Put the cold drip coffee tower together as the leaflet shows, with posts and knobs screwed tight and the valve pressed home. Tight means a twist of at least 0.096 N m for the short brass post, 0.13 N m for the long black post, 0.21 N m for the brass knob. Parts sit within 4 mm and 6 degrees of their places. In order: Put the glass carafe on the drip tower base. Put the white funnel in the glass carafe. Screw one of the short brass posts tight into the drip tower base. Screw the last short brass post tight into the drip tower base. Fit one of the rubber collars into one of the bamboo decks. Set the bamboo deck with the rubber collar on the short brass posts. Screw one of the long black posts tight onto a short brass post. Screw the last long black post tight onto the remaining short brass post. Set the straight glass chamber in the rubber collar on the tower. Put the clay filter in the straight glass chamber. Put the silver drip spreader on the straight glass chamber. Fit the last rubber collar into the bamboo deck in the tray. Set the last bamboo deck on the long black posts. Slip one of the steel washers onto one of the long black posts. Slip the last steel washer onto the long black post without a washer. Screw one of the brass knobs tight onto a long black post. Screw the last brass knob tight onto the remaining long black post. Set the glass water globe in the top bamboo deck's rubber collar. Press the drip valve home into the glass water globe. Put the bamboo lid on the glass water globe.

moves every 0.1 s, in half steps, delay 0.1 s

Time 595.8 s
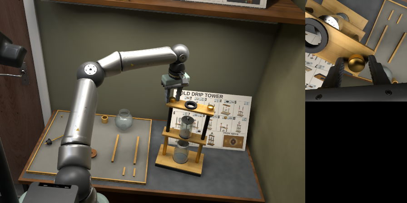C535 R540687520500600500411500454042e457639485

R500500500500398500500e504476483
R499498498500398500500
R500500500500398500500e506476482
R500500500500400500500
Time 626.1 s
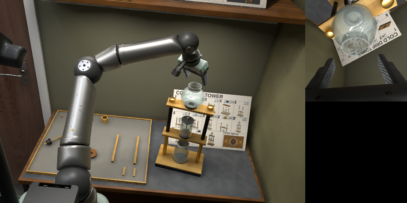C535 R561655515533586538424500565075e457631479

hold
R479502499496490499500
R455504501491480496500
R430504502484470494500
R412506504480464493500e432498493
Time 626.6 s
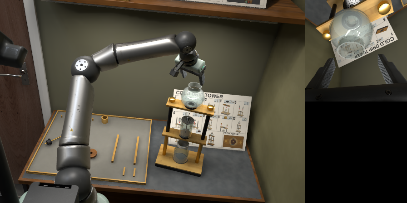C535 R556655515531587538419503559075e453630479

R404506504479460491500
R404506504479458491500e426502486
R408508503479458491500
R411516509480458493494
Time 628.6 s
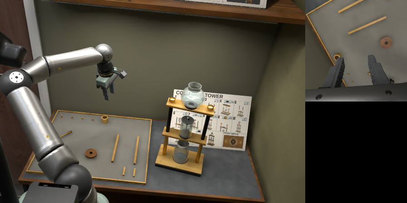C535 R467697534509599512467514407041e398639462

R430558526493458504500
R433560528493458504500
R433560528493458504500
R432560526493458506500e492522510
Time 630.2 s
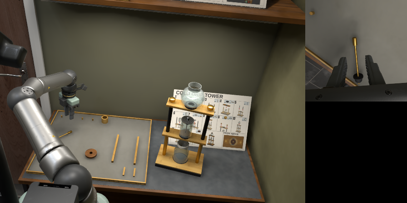C535 R414750554494600493574500433032e396665474

R502552499
R500536500
R500518500
hold
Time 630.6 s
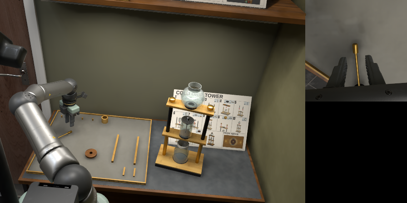C535 R413761554494600493574500433032e395671476

hold
R500500500500498500500
hold
hold
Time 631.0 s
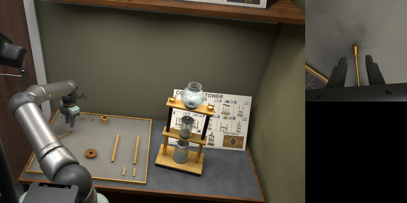C535 R413762554494600494574500433032e395672476

R500508500
R500520500500500500497
R500532500500500500507
R499536502500498500500
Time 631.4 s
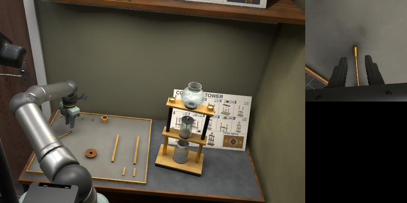C535 R413764554494600493574500433029e396673476

R499534502
R500532500e499524502
R499528498
R498522501
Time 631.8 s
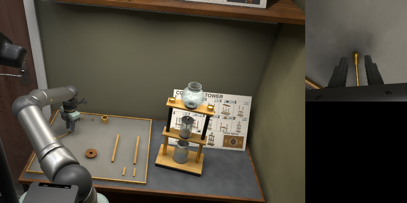C535 R413772554494600493575500434029e396678478

R500516500
R500512500
hold
hold
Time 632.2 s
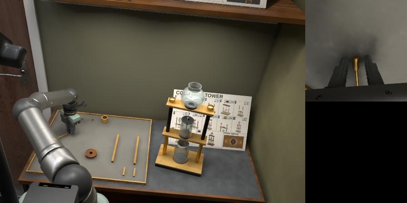C535 R413776554494600493575500434029e396680478

hold
R500500500500500500471
hold
hold
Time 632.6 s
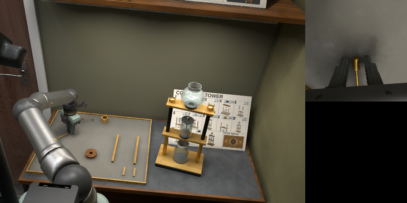C535 R413776554494600493575500434013e396680478

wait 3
R500494500
R500484500
R500474500
R500468500
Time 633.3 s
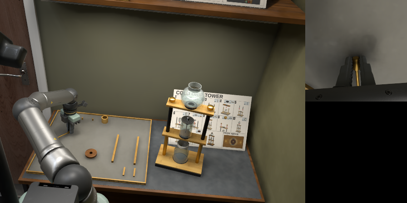C535 R413774554494600493575500434012e396679478

R500466500
R500468500
R500474500e497490495
R500482500
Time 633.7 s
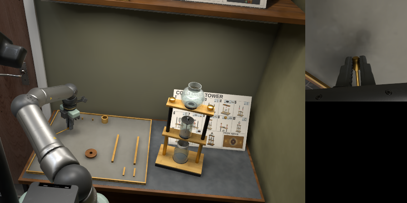C535 R413767555494600494575500434012e396674477

hold
R501496502
hold
R500500500
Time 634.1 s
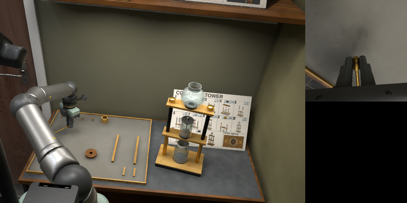C535 R413765555494600493575500434012e396674476

R499498498
R506488498505498497500
R514476498512498491500
R519462495517496485500
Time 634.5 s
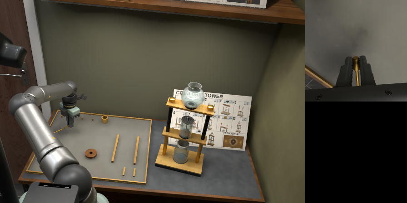C535 R414763555496600496576501435012e395673475

R525454493522496482500
R528448495524496481500e458472449
R530446494524494479500
R530446496524494479500
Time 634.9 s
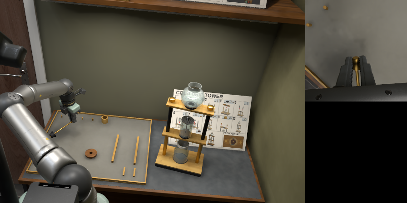C535 R420752553509599513578501437012e387666466

R530446494524496481500
R530446494524496481500e468488448
R528446495524496479500
R528446495524496479500
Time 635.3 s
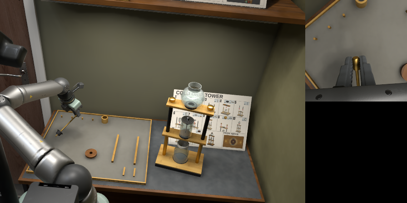C535 R426740552522592531580501440012e380661455

R530444494524494479500
R533440493524494481500
R539434490527496483500e484484455
R542430487527498483500
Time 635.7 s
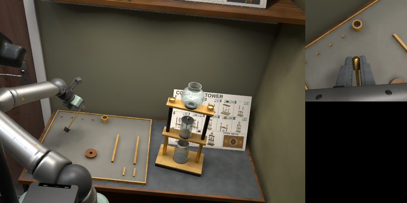C535 R433727551533581549583500444012e375658445

R544428486525498483500
R546428488525498483500
R546426488525496483500e508454467
R544428486525496485500
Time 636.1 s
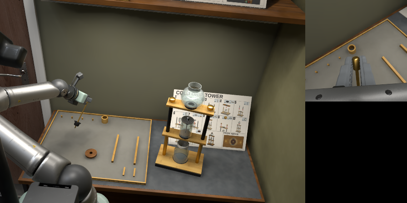C535 R442713548540567562584500446012e374651436

R545430484523498486500e518450473
R547430482523498484500e483514475
R545428482525498483500
R544424485527498483500
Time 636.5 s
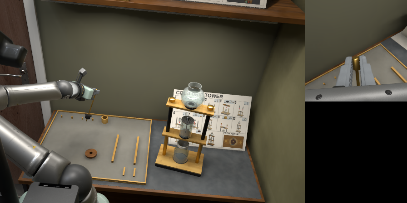C535 R453695544546548575585500448012e376644430

R544420486527496483500
R545422484525496485500
R547426484523496486500
R549430483518498489500
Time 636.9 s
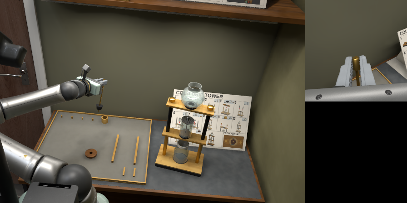C535 R464678540548527583587500450012e367665431

R551434483511502493500
R555436482507502496500e516478531
R557438481505502497500
R557438479505502497500
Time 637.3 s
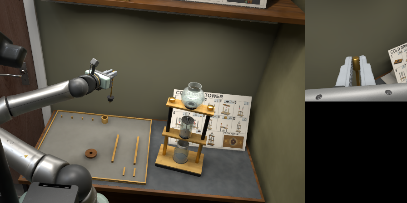C535 R473665537549518585587500450012e369668439

R557438479507502496500
R557438479507504496500
R555440480505504497500e528460530
R557440479505502497500
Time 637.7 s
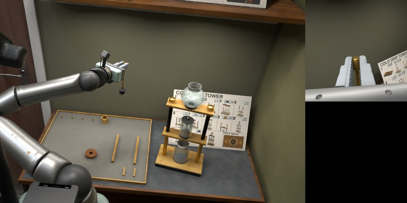C535 R488650532552512585585499448012e375662446

R557438479507502496500
R557438481507502496500
R555436480505502497500e540452520
R557438479505502497500
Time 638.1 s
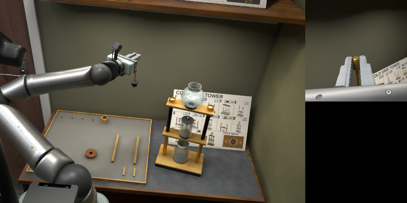C535 R498638528553508584585500447012e382652453

R557438479505502497500
R557438481505502497500
R557440479507502496500
R558456483505504497500
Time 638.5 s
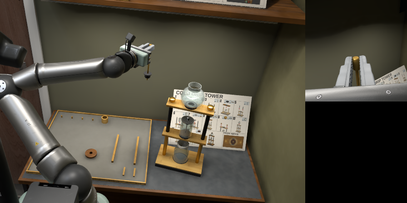C535 R513622523555502584584499445012e392642457

R559474489501504498500
R562486490502504499500
R562494490502506499500
R562498492500506500500
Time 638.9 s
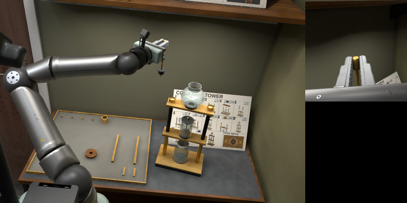C535 R526617520557500582582500443012e403635462

R560500493500504500500
R542500493500504500500
R516500498
Re500494494
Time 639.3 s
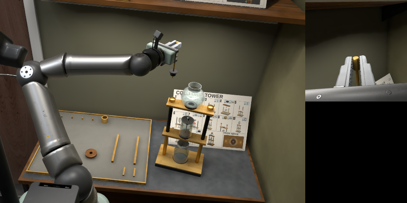C535 R537617519560500580580499440012e412632467

hold
hold
R524500498500502500500
R552500495500504500500
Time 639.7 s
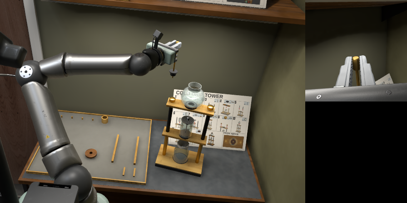C535 R537617519560500580580499440012e412632466

R566500491500504500500
R564498492500504500500
R562500492500506500500
R560500493500506500500
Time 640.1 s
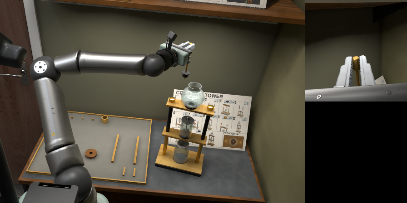C535 R549617517562500578578500438012e423629470

R548498494500504500500
R534500495
R518500497500502500500
hold
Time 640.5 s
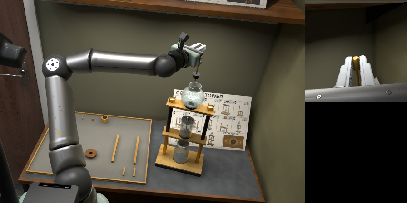C535 R561617516565500576576500435012e432627472

hold
R500506500
R500516500
R500524500
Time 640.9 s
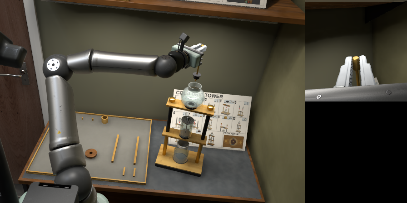C535 R561617516565500576576499435012e433628473

R501528498
R502530499
R500532500
R500526500
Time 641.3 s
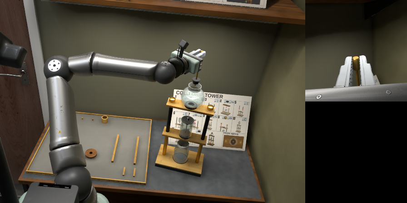C535 R561624516565500576576500435012e432630475

R500518500
hold
hold
R500500500
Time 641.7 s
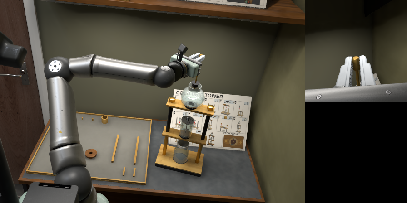C535 R561627516565500576576499435012e432632476

hold
R500502500
R500512500
R500524500
R500536500
R500546500
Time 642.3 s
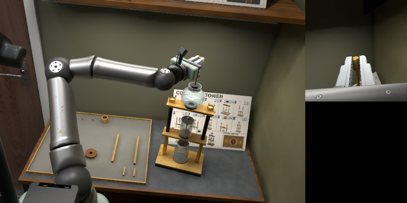C535 R561631516565500576576499435012e432633477

R500552500
R500554500
R500552500
R500550500
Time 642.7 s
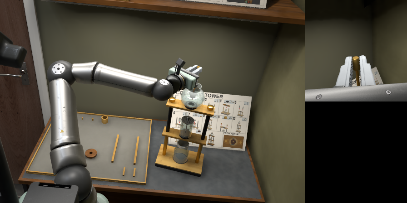C535 R561642516565500576576500435012e433638481

R500542500
R500530500
R500514500
hold
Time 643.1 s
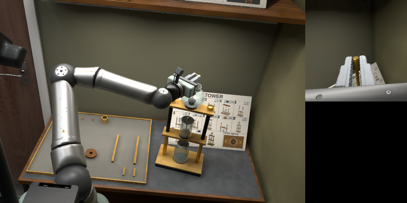C535 R561650516565500576576500435012e433643484

hold
R500502500
R500504500
R502506499
R502508499
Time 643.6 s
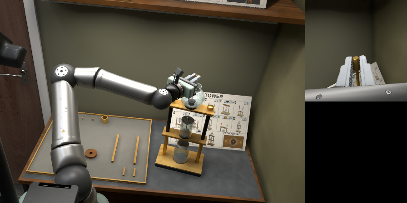C535 R561651516565500576576500435012e433643484

R502508501
R501506502
hold
hold
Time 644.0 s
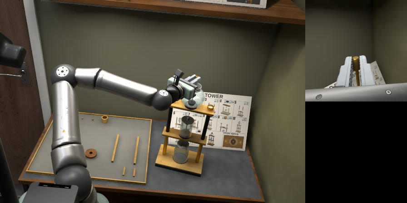C535 R561652516565501576576499435012e434644485

R500500500
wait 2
R500502500
R500504500
R502504499
hold
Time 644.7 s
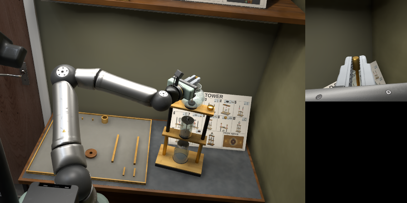C535 R561653516565501576576499435012e434644485

hold
hold
R500502500
R500504500
R501504502
